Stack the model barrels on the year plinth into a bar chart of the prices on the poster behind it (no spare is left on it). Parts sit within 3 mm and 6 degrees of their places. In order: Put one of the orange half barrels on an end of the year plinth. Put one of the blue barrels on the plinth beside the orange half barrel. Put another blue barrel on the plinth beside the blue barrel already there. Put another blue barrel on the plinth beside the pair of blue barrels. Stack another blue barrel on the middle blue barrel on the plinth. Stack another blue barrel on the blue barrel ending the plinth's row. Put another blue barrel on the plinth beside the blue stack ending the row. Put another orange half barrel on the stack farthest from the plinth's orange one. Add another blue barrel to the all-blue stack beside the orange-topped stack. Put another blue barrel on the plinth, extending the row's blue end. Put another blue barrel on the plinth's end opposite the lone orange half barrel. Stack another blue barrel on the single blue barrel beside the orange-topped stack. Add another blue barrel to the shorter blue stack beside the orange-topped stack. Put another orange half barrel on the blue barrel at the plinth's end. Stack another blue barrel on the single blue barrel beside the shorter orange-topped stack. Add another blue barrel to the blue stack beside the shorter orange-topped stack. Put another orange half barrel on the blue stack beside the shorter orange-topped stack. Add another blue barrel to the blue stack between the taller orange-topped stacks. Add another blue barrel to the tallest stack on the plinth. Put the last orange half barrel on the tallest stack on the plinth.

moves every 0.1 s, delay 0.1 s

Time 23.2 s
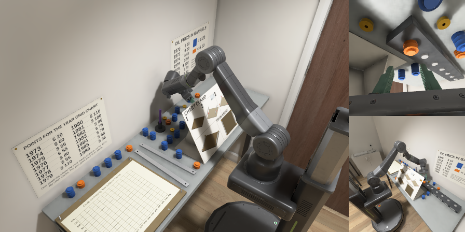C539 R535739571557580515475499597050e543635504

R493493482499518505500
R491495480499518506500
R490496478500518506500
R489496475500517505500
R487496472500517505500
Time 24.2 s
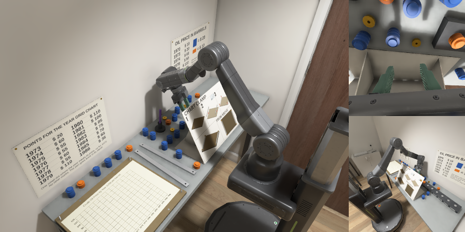C539 R522735543539590483541499591050e545627496

R481499468502517504500
R481500468502517504500
R482502468502518503500
R483502471502518503500
R483503473503518503500
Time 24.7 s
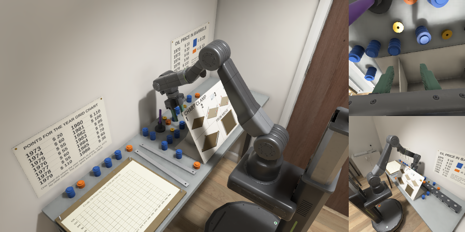C539 R512735525527593475569499572050e544622488

R484503477503518503500
R485504480503517503500
R487505483504517503500
R489505484504518503500
R490505487504518502500
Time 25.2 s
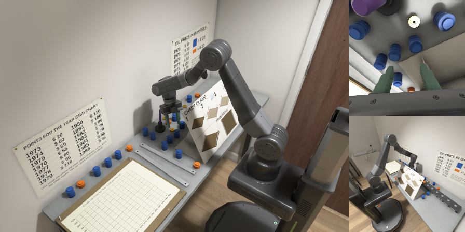C539 R504738514513596475589499545050e544619482

R491507489504517502500
R491511489505516502500
R492514491504514501500
R495514494503509501500
R498511498501505501500
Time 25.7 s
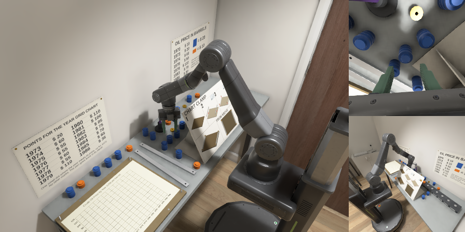C539 R499744508504598480599499517050e543618478

R501505499
hold
hold
R501499500
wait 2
R501500501
hold
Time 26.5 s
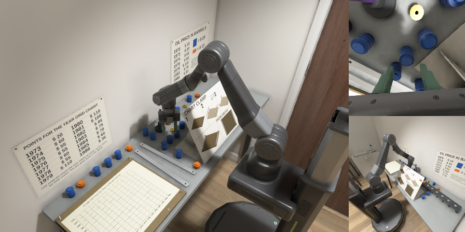C539 R499746508503598480599500514050e542619478

hold
R501500499
R501508500
R500517500
R500523500
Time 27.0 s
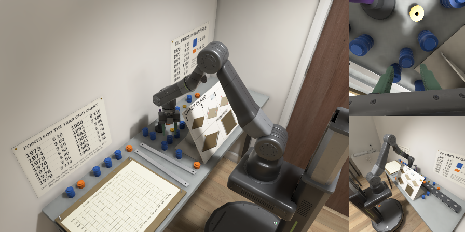C539 R499749508503598480599500514050e541620479

R501524500
R502520500
R501515500
R501509500
R502503499
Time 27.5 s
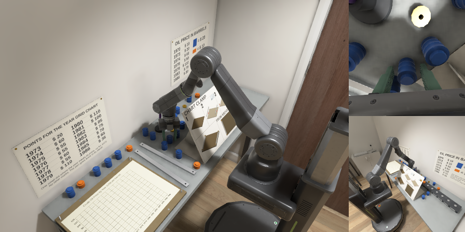C539 R499760509503598480599500514050e536626482

hold
hold
R500499500500500500460
R500499500500500500460
R501500500500500500460
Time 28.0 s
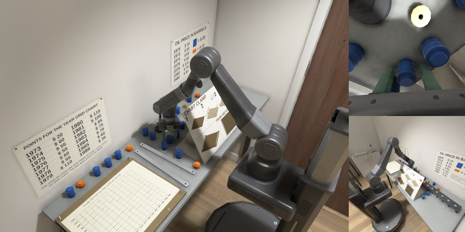C539 R499760508503598480599500514050e535627482

R501500499500500500460
R501500499500500500490
R501500500500500500490
R501500500500500500490
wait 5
R501489500
R502478501
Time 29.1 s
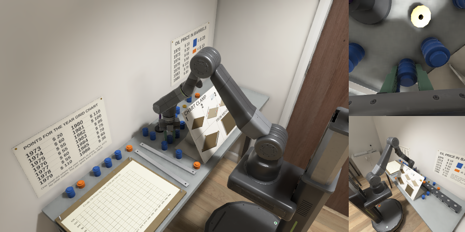C539 R499760508503598480599500514032e535627482

R504469505500498500500
R507467510500497500500
R511471520500494500500
R516478530500490500500
R522485540500488500500
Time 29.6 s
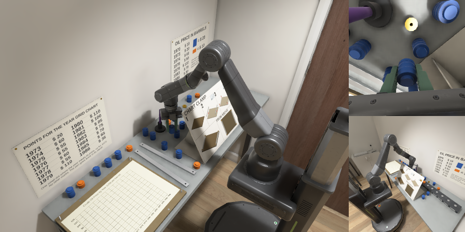C539 R503745515504598481598500522032e543619481

R527488546500487500500
R529490548500486500500
R528492548501486500500
R526492548501487499500
R525492548500488499500
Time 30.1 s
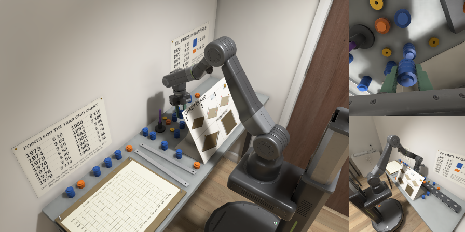C539 R516739541509598482589500545032e550620493

R526493548500488500500
R528494548501488500500
R528494546501487500500
R526494545500487500500
R524495546500487500500
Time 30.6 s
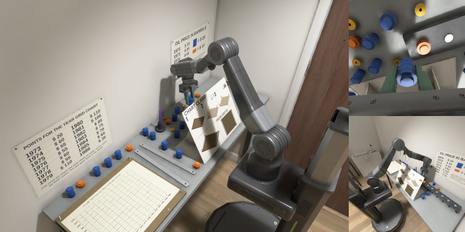C539 R530735568513598484576501565032e556626506

R523497546501487500500
R521502540501488500500
R518506531501491500500
R511509518501495499500
R505508507501498499500
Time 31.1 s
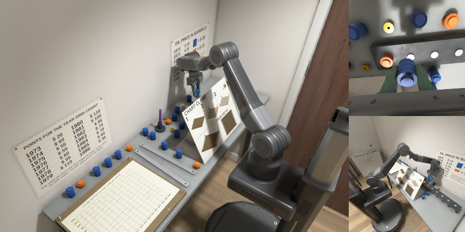C539 R541737590516598487561501579032e560636519

R501505501501499500500
hold
R500499499
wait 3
R500499498
R499499497
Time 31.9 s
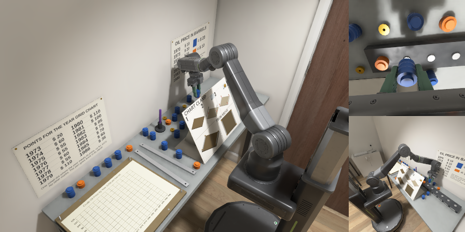C539 R541739591516598488560500580032e560638521

hold
hold
hold
R504504497
R508509495
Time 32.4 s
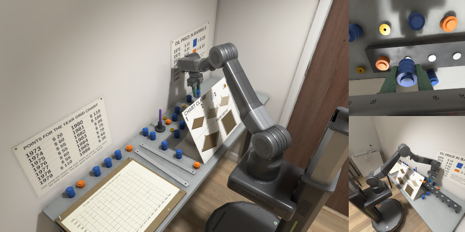C539 R541739591516598488560500580032e560638521

R510515493
R510518492
R507519494499500500500
R503517497
R501513498
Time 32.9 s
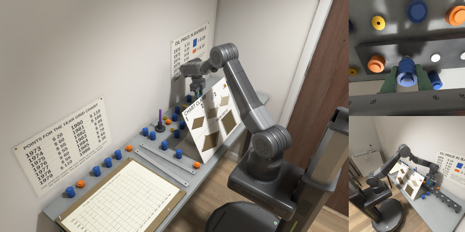C539 R545747588516598488560500580032e560639522

R501509498
R500507499
R500505500
R500502500
hold
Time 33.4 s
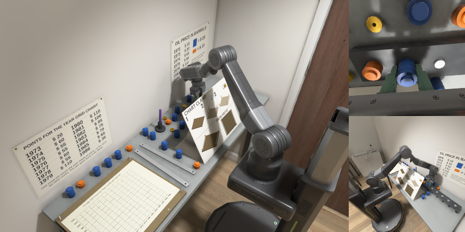C539 R546753588516598487560501580032e560642524

hold
R500499499
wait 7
R500499499500500500518
hold
hold
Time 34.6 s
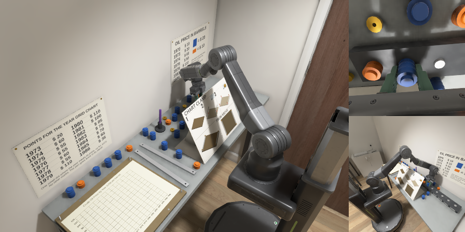C539 R545753588516598487560501580032e560642524

hold
hold
hold
R501497499
R501488499501500500500
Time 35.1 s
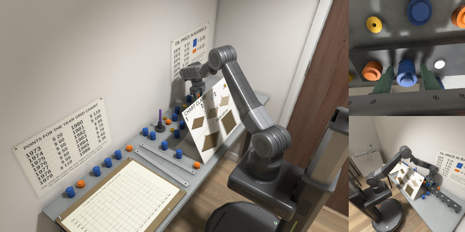C539 R545753588516598487560501580050e559642524

R500479499502499500500
R498471498502496502500
R496470498502493504500
R493479495504489506500
R487490490505485507500
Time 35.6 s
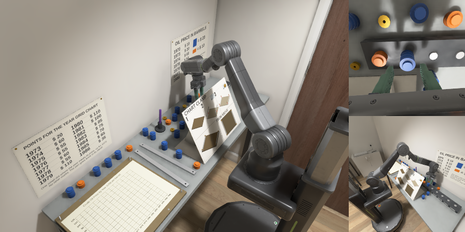C539 R544740588513599492553500585050e562634519

R477495482505484508500
R468497475504484509500
R462498470503484509500
R457498467503484509500
R455499466502484509500
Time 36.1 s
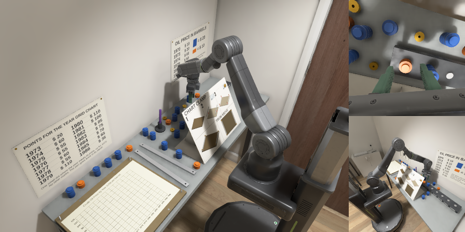C539 R529739576498600501525500597050e560625509

R457501467501485510500
R462503471501485510500
R468505476501484510500
R477508482500485510500
R484511488499487508500
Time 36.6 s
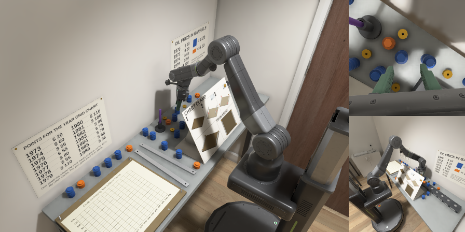C539 R508741560480598500496499600050e555621500

R491513493499492505500
R496511497
R500505499500499501500
R501501499
hold
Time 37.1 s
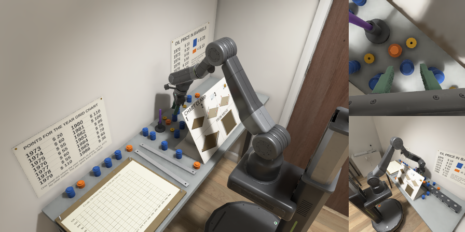C539 R504746557474596496485500599050e553624501

hold
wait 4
R500508500
R500518500
R500524499
R500524499
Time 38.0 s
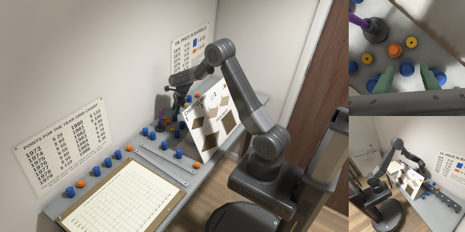C539 R504750558474596496486500599050e551626503

R500520499
R500514499
R500507499
R500503499
hold
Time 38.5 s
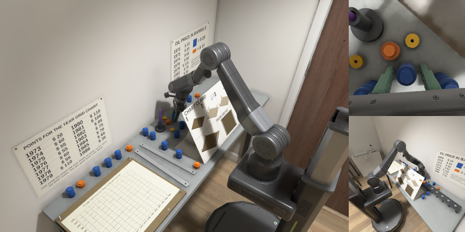C539 R504760557474596496485500599050e548632506

hold
R501499499500500500460
R501499499500500500460
R501499499500500500460
R500499499500500500460
R500499499500500500490
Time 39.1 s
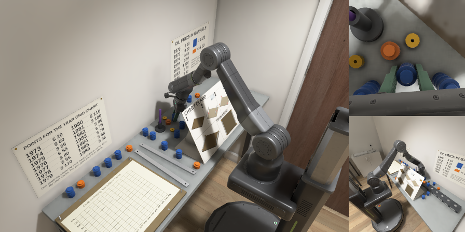C539 R504760557474596496485500599033e548632506

R500499499500500500490
R501499499500500500490
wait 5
R500490499
R501480499
R504470502500501500500
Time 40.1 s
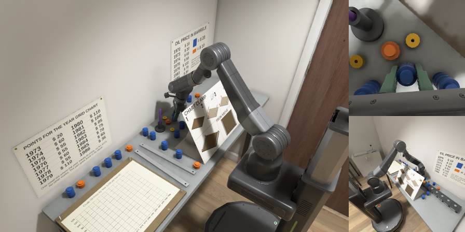C539 R504759557474596496485500599033e549631506

R506466506500502500500
R512469512500504499500
R519475519500506498500
R526480528500508497500
R532483535500509497500
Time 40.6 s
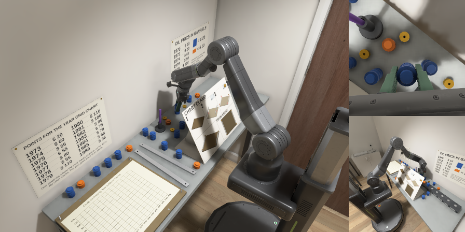C539 R509743563475597498491500600033e556623503

R534486537500509497500
R535489537501509497500
R537491535501509497500
R539491533500508498500
R539493531500508499500
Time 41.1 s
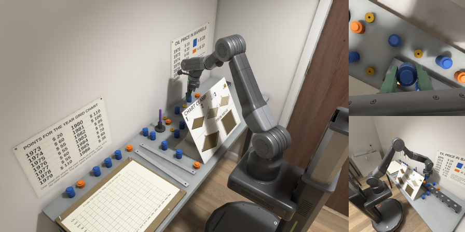C539 R528736583480598502508500600033e565624511

R539497529500509500500
R538499525501512502500
R536501521502513504500
R529507514502512504500
R521513509502510504500
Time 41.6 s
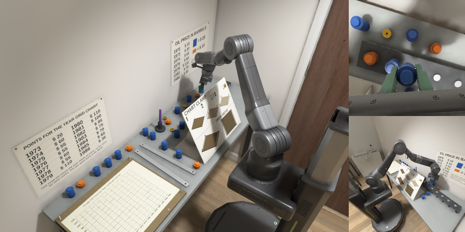C539 R548735599478597506528500596033e575627519

R511514504501506502500
R505510500
R501505499501501500500
hold
hold
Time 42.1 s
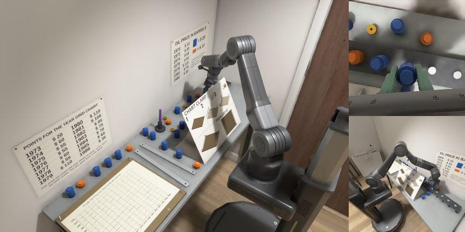C539 R554741602476596510538500593033e578629522

hold
R500506498
R499513498499500501500
R498518498
R499519498
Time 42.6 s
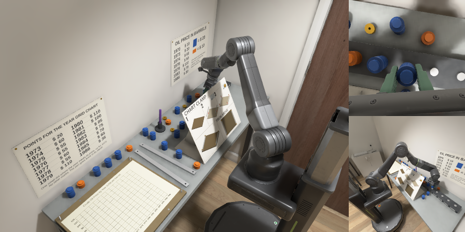C539 R554745602475596509538501593033e578630523

R499515498
R500511499
R500507499
R500505499
hold
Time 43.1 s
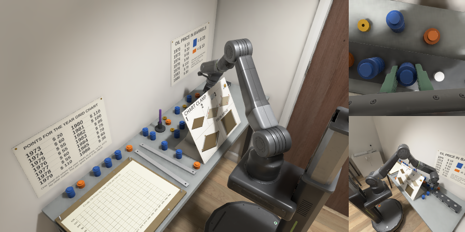C539 R554752602475596509538501593033e577634526

hold
R500499499
hold
hold
hold
R500499499500500500517
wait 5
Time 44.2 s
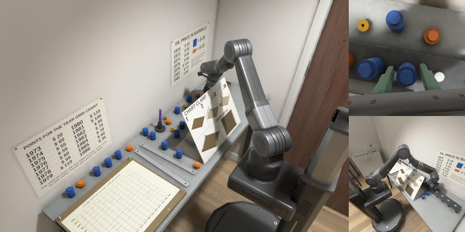C539 R554753602475596509538501593050e577635526

R500496499
R500488499501500500500
R500478499
R499471498500499499500
R495472498499498498500
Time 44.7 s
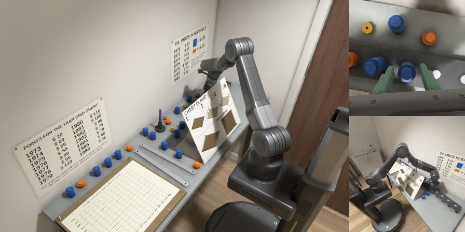C539 R554746602475596510538500593050e577632524

R488479499499496496500
R479488497498496495500
R468494491498500495500
R460497485499504497500
R457499479501507501500
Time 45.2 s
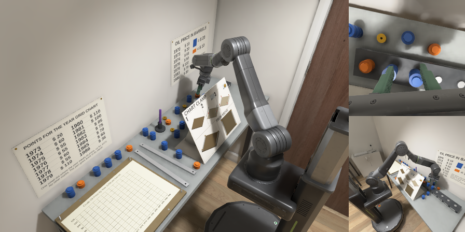C539 R542738599482598506535500594050e572630520

R457500475502509503500
R458502472502510503500
R459504471502510503500
R462505471501510503500
R467506473501509503500
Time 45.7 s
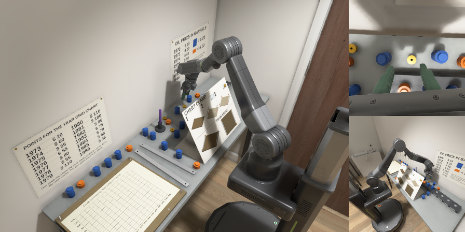C539 R519740585480597513551499586050e561627511

R474509477501507502500
R483511483501505501500
R491511491
R497509497500501500500
hold
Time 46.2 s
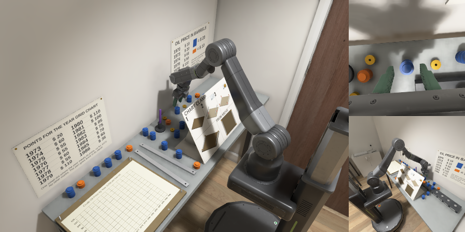C539 R509746576479596516559500581050e553627505

hold
R501499499
hold
R500503499
R500510499500500501500
R499518499
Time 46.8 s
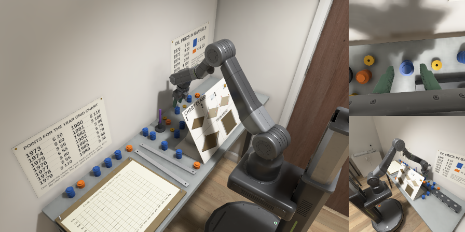C539 R509747576479597516560500580050e553628506

R500523499
R500523499
R501518499
R502512498
R502506499
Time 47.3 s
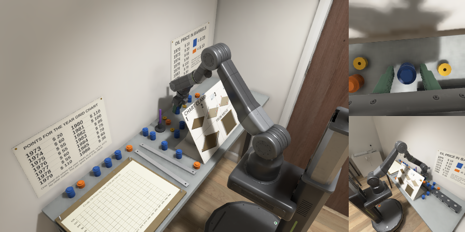C539 R509758576479596516560500580050e549634510

R501502499
hold
R501500499500500500460
R501500499500500500460
R500499499500500500460
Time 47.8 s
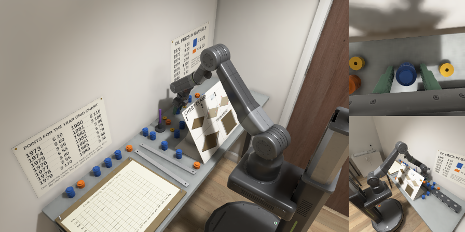C539 R509760576478596516560500580050e549635510

R500499499500500500460
hold
hold
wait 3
R501491500
R502482501
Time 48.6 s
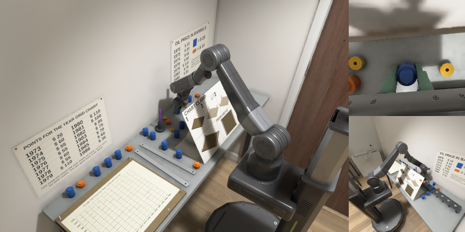C539 R509760576478596515560500580033e549635510

R504473502
R506469505
R512471510500500499500
R519476516499500498500
R528479521498499498500
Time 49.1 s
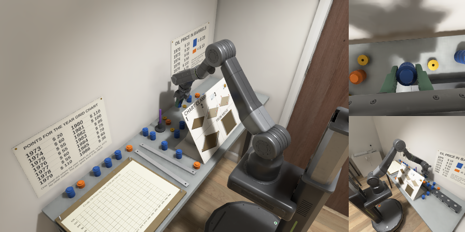C539 R512747579479596516560500580033e554628508

R533481525498499497500
R537484528498499496500
R539487530497499496500
R541489530497499496500
R541492528498499497500
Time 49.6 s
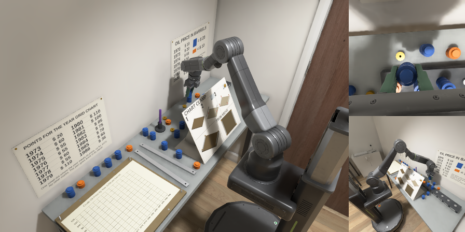C539 R530738594484598511558500581033e564628515

R542495526500500499500
R543497526501501501500
R543499524503502503500
R541502521504502504500
R533506516504501505500
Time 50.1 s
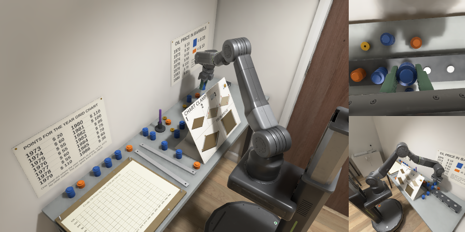C539 R553736609484598511559501581033e575632524

R524510511504501504500
R513511506503501502500
R505509502
R501504499
hold
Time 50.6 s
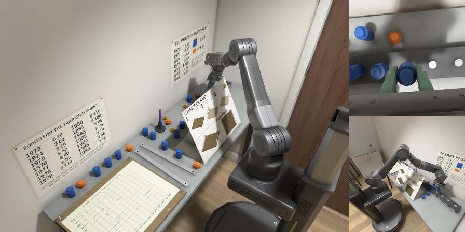C539 R564741615479597516560500580033e582634528

hold
hold
R500506499500500501500
R500514498
R501518498
